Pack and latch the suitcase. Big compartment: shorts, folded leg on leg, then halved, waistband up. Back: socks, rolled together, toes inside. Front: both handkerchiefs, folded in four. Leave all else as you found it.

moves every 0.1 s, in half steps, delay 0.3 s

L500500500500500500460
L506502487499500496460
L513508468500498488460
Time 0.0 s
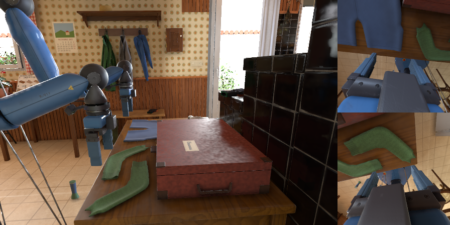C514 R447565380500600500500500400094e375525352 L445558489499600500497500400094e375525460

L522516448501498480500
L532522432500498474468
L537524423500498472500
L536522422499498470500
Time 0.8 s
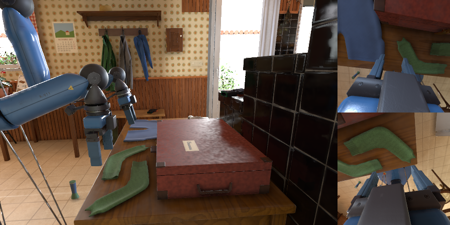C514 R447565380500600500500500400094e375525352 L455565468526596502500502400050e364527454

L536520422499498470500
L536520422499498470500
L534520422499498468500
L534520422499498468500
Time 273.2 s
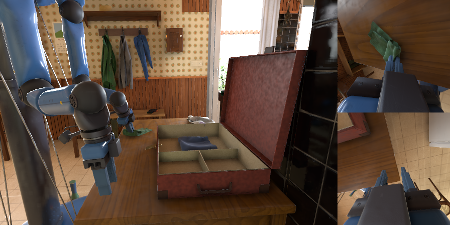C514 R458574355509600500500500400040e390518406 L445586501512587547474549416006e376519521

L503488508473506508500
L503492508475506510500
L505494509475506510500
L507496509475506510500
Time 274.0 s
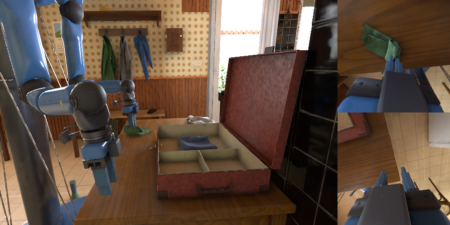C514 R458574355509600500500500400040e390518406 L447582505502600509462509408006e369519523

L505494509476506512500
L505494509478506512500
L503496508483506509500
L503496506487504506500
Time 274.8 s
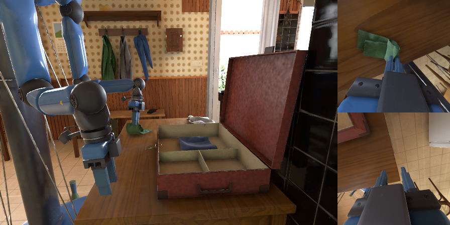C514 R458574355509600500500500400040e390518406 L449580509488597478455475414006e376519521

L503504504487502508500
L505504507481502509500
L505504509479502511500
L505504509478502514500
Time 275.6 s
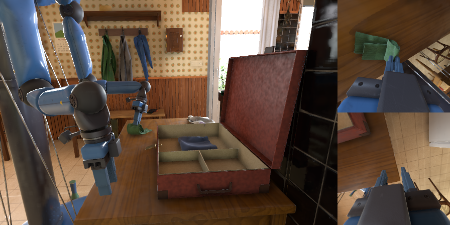C514 R458574355509600500500500400040e390518406 L451581511477589460458454422006e384519523

L505506509480504513500
L508506513481504511500
L511506517483504509500
L511506519487504508500
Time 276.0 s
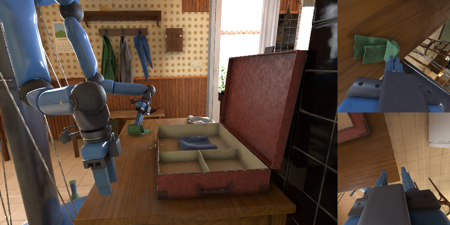C514 R458574355509600500500500400040e390518406 L452583513468578447461438432006e393517526

L511508519487504508500
L513508518487504508500
L513506518489504508500
L510504515493502505500
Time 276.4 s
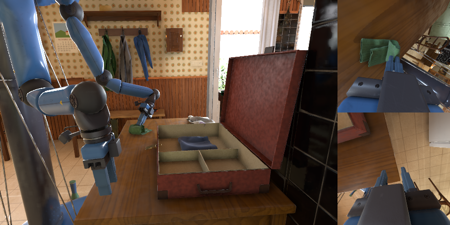C514 R458574355509600500500500400040e390518406 L454584516461569438464427442006e404514530

L507502509494502503500
L503500506
hold
hold
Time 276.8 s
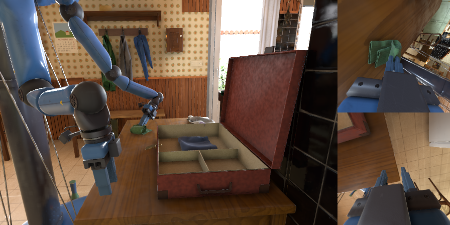C514 R458574355509600500500500400040e390518406 L456586520457561434466421449006e416508536

hold
hold
L503502504
L505502509500502500500
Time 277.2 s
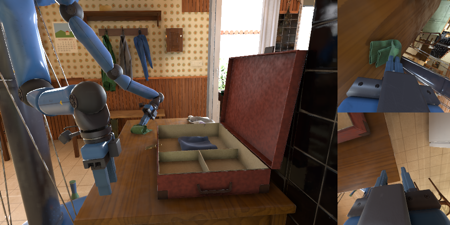C514 R458574355509600500500500400040e390518406 L457586520456561434466421449006e419506537

L506502511502502500500
L508502511502502500500
L503502506
hold
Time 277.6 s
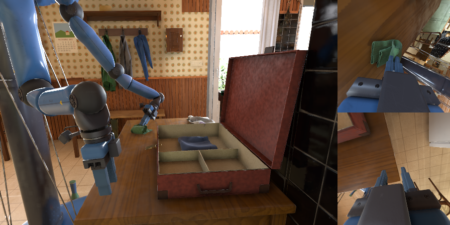C514 R458574355509600500500500400040e390518406 L457586521456561434466421450006e421505538

hold
hold
L500498500500500498516
hold
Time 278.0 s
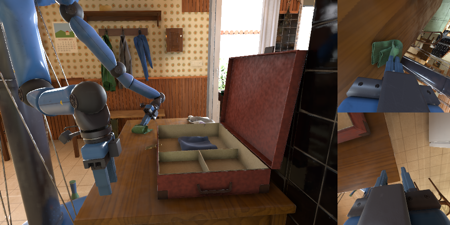C514 R458574355509600500500500400040e390518406 L458587523455561435465421449006e423503539

L498498498500500500500
L498496498
L497496496
L497496496
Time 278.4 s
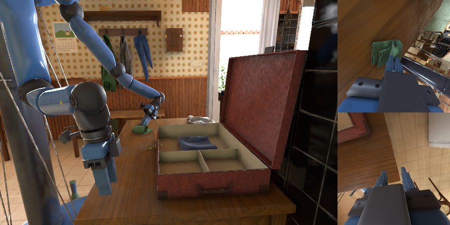C514 R458574355509600500500500400040e390518406 L458586523456562435465421449006e422504539

hold
L500498500
L500498500
hold
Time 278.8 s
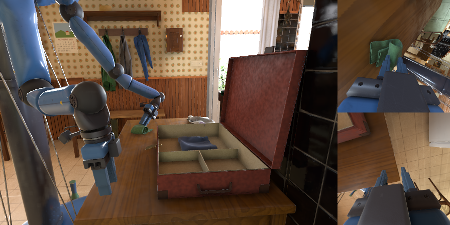C514 R458574355509600500500500400040e390518406 L458586522456562435465421449022e421505538

hold
L503496504
L505494507
L507492509502500500500
L508492511504498497500
L505492509509496495500
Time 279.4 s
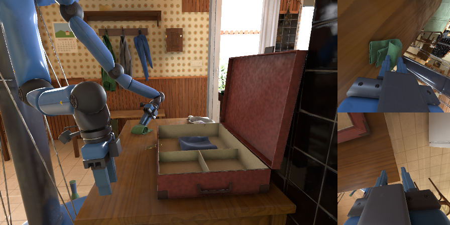C514 R458574355509600500500500400040e390518406 L458585522456562435465421449022e420505538

L503490508515494492500
L501490504515494490500
L500492502511496492500
hold
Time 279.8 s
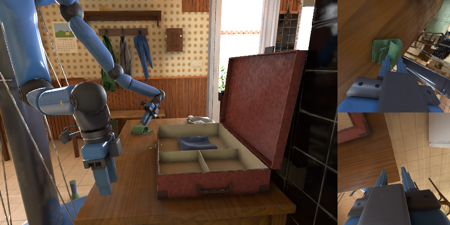C514 R458574355509600500500500400040e390518406 L459584524458565437464424446022e418507537

hold
hold
hold
R497496523502502500540 L505496509504496497519
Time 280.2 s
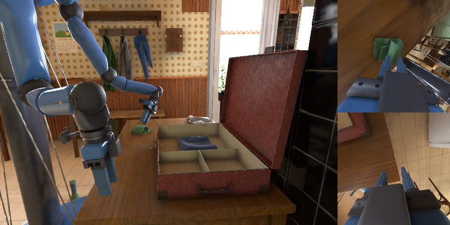C514 R458574355509600500500500400040e390518406 L460582525464572441462431438022e410511534

R497494547502502500540 L509490519509492493500
R497492569502502500540 L512486526513488490500
R497490585502504500540 L515484532517488489500
R496490592504504499540 L520482535516488487500
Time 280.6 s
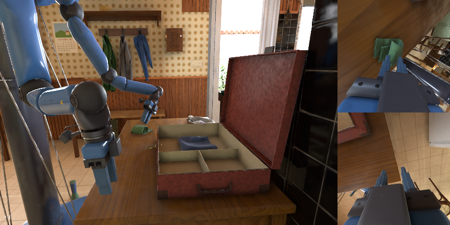C514 R458574357509600501500501400040e389519406 L460582526465573442462432437022e410511534

R498490591504502499533 L518484536516486487500
R498490589504502501500 L518484536517486489500
R498490589504504501500 L517484534519486489500
R498490589504504499500 L520482535518486487500
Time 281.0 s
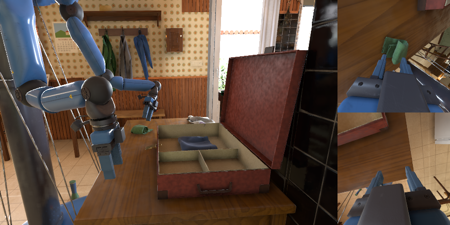C514 R457572375510600502497502400071e382519413 L464578533476582448463443427041e405513534

R498492589504504499500 L520482535516488487500
R498492591504504499500 L517486534516488487500
R498494591504504499500 L519488533516486487500
R498496589504504499500 L519494531512484488500
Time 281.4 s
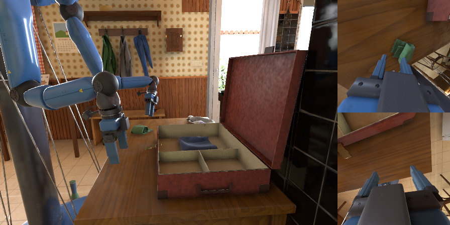C514 R457570394509600503495504400090e375519415 L468575540489590458467457416041e401515533

R498498589504506501500 L518500528510482488500
R500498591506508501500 L518502528510482488500
R502498591506506501500 L520500527512482486500
R500500589504506501500 L518498528512484486500
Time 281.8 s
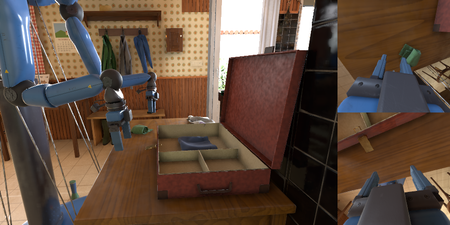C514 R456569414510599505492506401090e371519414 L472572548502595468473469409041e398516533

R500500589504508499500 L518498528510484488500
R500500591504508499500 L519500529510482488500
R502500593506506501500 L517500530510482486500
R500500591506506501500 L516500528510482486500
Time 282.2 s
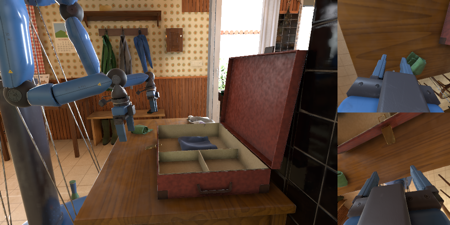C514 R455568434509599507486508401090e373519412 L476572554515596477483480404041e395516532

R500498591504506501500 L518500528512484488500
R500500591504506501500 L519500529512484488500
R500500591504506501500 L517500530510482486500
R500498591504508499500 L517498530510482486500
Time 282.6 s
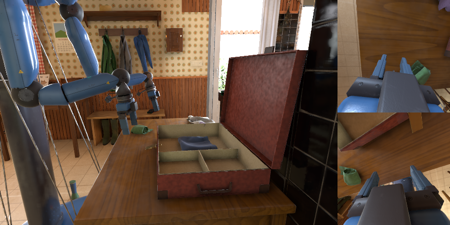C514 R454568454509599509481511402090e379519413 L480572560526596487495488401041e393517531

R500498593506508499500 L516498528510484488500
R502506591506506501500 L514498522509486491500
R502514589505506503500 L508500515507490493500
R503524587505508503500 L503500508
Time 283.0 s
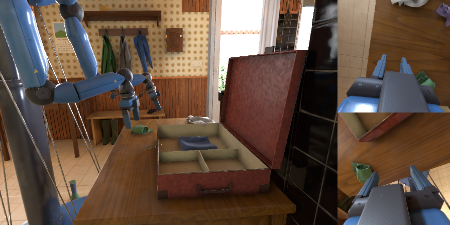C514 R454569474509599510476512404090e386519419 L483572567536593499507496400041e391517530

R503532583507508503500 L500500502502498498500
R503534583507506503500
R502532581507506503500
R502524564504506501500
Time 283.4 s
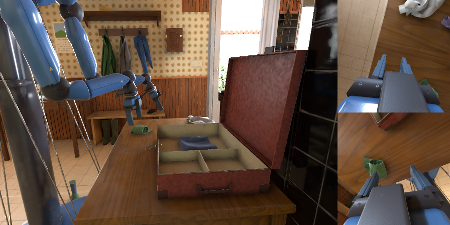C514 R454572494508599513470515406090e394517429 L485572570540591507515501401041e391518530

R502516542502504502500
R501508522 L500498500
hold
hold
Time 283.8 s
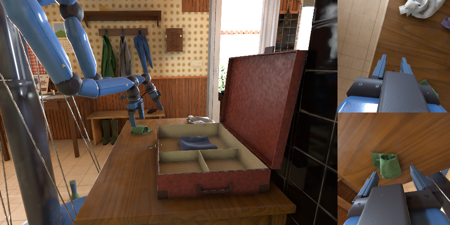C514 R454579510507599516465517408090e400513439 L486572571541591507515501401041e390518530

hold
R502510502
R503520506
R505528509
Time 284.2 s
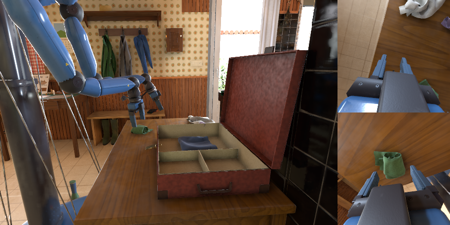C514 R454580513506598516464518408090e401512442 L486572571541591507515501401041e390518530

R505536509
R503540508
R501538504
R498528500
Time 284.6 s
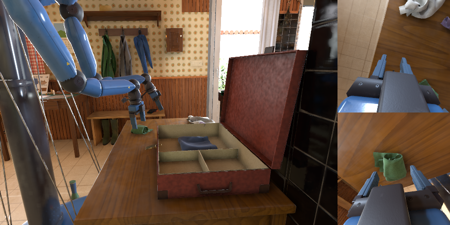C514 R455584514506598516464518408090e403511443 L486572571541591507515501401041e390518530

R500518500
hold
R500502500
hold
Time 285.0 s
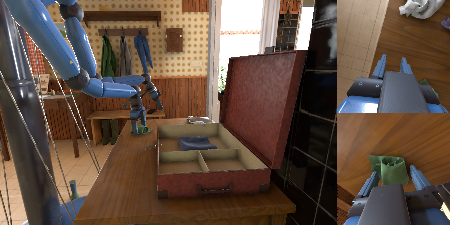C514 R455592515506598516464517408090e405510446 L486572571541591507515501401041e390518530

hold
R500500500500500500460
R500500500500500500460
R500500500500500500460
hold
R500498500
R500498500500500500460
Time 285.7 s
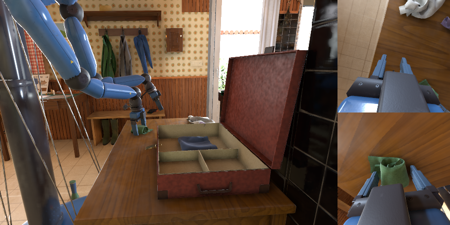C514 R455593515506598516465518408090e405509447 L486572571541591507515501401041e390518530

R500500500500500500490
R500500500500500500490
R500500500502500500490
R500500500502500500490
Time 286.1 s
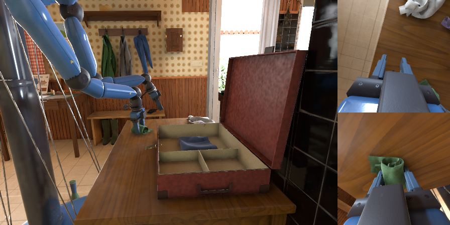C514 R455593515506598516465518408050e405509447 L486572571541591507515501401041e390518530

R500500498500500500490
R500498500500500500490
R500498500500500500490
R498500500500500500490
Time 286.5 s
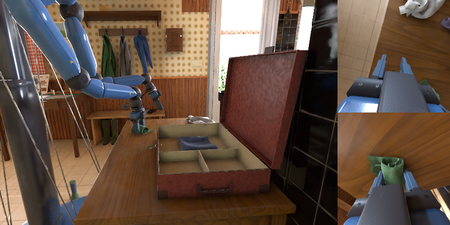C514 R455593515507598517465518408045e405510446 L486572571541591507515501401041e390518530

R500500500500500500490
R500500500500500500490
R500500500500500500490
R500500500500500500490
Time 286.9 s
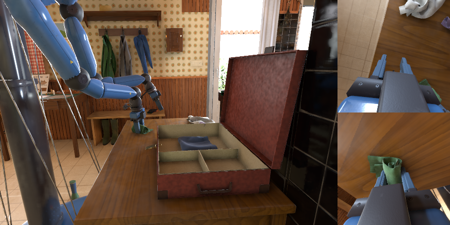C514 R455593515506598517465518408032e405510446 L486572571541591507515501401041e390518530

hold
R500500500
hold
hold
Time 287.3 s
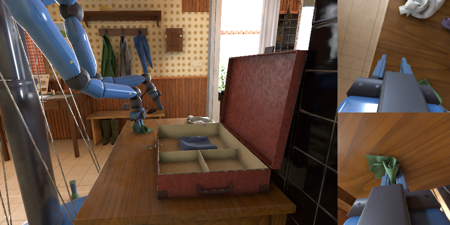C514 R455593515506598517465518408017e405510446 L486572571541591507515501401041e390518530

R500488498500500498500
R501474496498498498500
R503460495498498498500
R503452495498498498500
R501450494498496498500
R501450496497496496500
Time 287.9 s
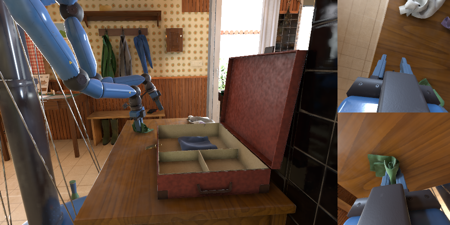C514 R455590515507598516465518408016e404510445 L486572571541591507515501401041e390518530

R503450495497496496500
R503452495
R503462495498498498500
R502474498
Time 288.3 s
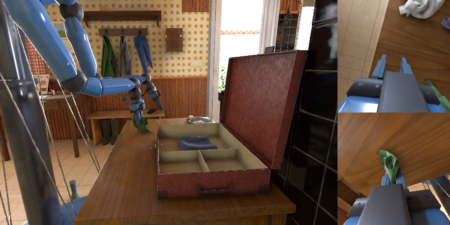C514 R456580514509598515468517407016e402512443 L486572571541591507515501401041e390518530

R500486498
hold
R500500500
hold
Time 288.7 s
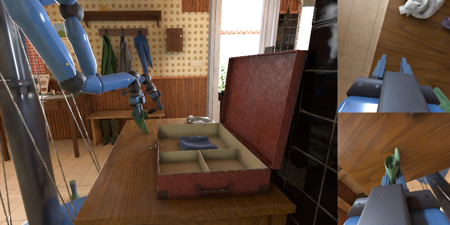C514 R456571513510598514469517406016e402512442 L486572571541591507515501401041e390518530

hold
hold
hold
hold
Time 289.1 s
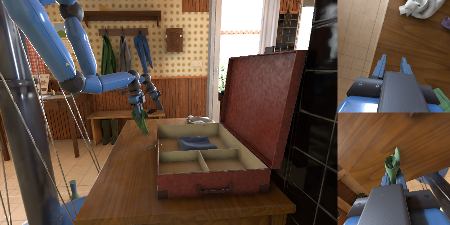C514 R456571513510599514469516406016e402512442 L486572571541591507515501401041e390518530

R508482487497494494500
R516464473492488489500
R520450460489484483500
R523442452487482480500
R525438450484482478500
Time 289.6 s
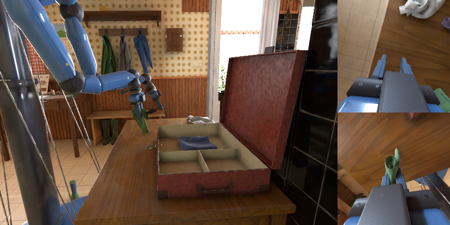C514 R458568511512598513473516405016e401512442 L486572571541591507515501401041e390518530

R525436452484482478500
R525436452484480478500
R529438449485480480500
R534458442486478486500
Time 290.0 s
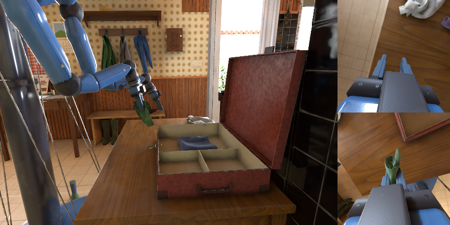C514 R463555501526596506488510401016e399514438 L486572570541591507515501401041e390518530

R541478437485474492500
R544490432483472495500
R546492432483472497500 L500500500
R544490432483474497500
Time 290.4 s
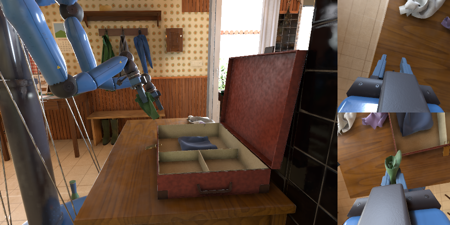C514 R470544489537593502505500400016e397515434 L485572571541591507515501401041e390518530

R544490432483474497500
R545492434483472497500
R545492434483472497500
R545492434483472497500
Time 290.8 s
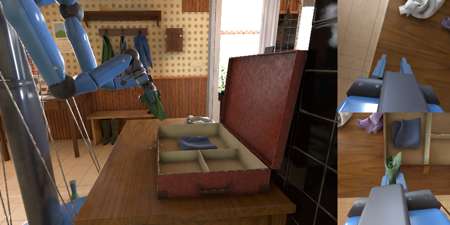C514 R481542474540592499526488404016e398516429 L486572571541591507515501401041e390518530

R547492434483472497500
R547490434483472497500
R547490434483472497500
R547490434483474497500
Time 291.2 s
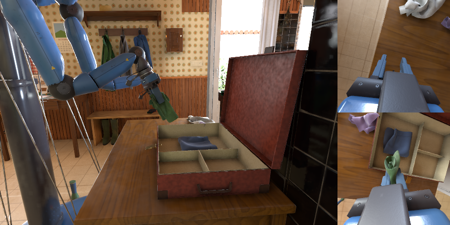C514 R491540460542591497545476414016e400516426 L486572571541591507515501401041e390518530

R545492434483474497500
R543492435483472497500
R543492437484472498500
R543492441486470500500
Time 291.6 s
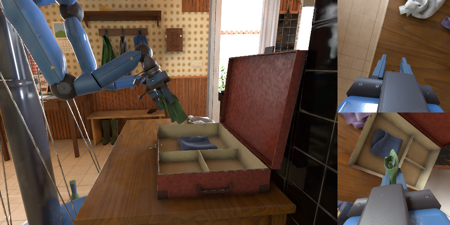C514 R502538445545589495561465429016e404515423 L486572571541591507515501401041e390518530

R540494443488470500500
R540494443488470500500
R540494443488470500500
R542494443488470500500
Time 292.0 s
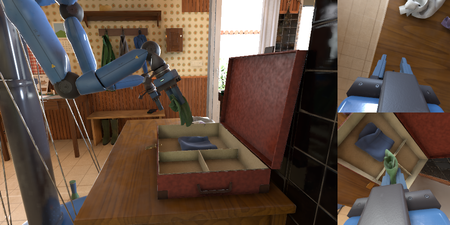C514 R512537432547588496574458448016e409514420 L486572571541591507515501401041e390518530

R542496443488470500500
R540494445488470500500
R540494443488470502500
R540494443488472502500
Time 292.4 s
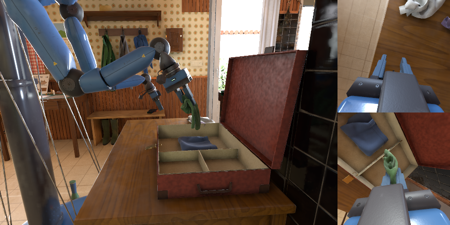C514 R521536420548588499584454471016e416512417 L486572571541591507515501401041e390518530

R538494446488472500500
R530494457492476499500
R520496471494484499500
R510498486
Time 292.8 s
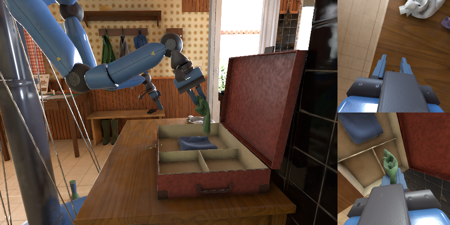C514 R530535408547588501588453494016e425507412 L486572571541591507515501401041e390518530

R503498495498498500500
hold
hold
hold
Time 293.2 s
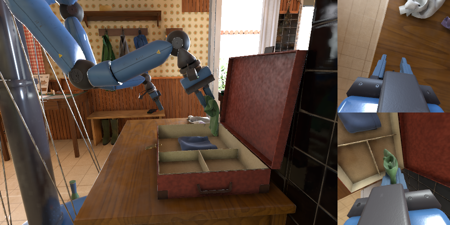C514 R534535402547588503588453505016e429505409 L486572570541591507515501401041e390518530

R498500500
R498504500e500506500 L500498500e500506500
R500512500e500514500 Le500514500
R500520500e500522500 Le500522500
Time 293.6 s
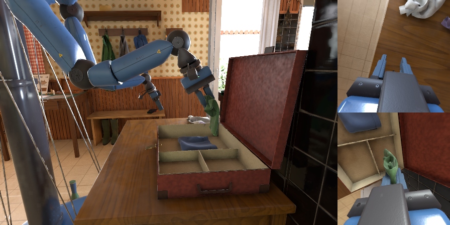C514 R534534402547588503588453505016e429504409 L486572571541591507515501401041e390518530

R500526500e500528500 Le500528500
R500532500e500534500 L500498500e502532502
R500534500e500536500 Le502536502
R500536500e500538500 Le504538501
